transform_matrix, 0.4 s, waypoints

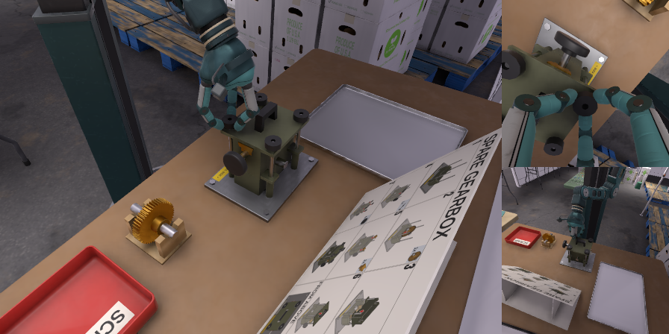R 187 -359 166, 0 0 -100, -69 72 0, 24, tips 0 -20 151, 17 10 151, -17 10 151. Base. Camera 120 -893 571, 14 69 -70, 98 -19 1
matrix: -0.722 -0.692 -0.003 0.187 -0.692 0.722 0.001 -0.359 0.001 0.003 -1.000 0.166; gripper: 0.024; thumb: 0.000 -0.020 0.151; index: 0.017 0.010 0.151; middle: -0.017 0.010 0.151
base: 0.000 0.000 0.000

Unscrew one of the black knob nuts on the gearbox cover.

matrix: -0.233 -0.973 0.003 0.187 -0.973 0.233 -0.003 -0.358 0.002 -0.003 -1.000 0.170; gripper: 0.030; thumb: 0.000 0.015 0.127; index: -0.024 -0.013 0.113; middle: 0.024 -0.014 0.112
